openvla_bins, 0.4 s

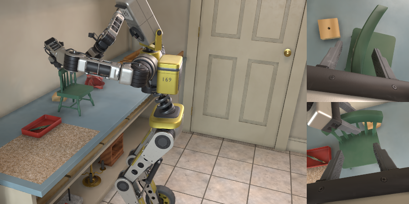R -377 -219 1755, -69 54 49, 33 -37 87, 60. L -497 -177 1816, 15 59 80, 94 16 -29, 60. Base. Camera 798, 3 -92 -40

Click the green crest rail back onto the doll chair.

139 120 121 128 128 128 139 124 112 103 128 128 128 139 128 128 128
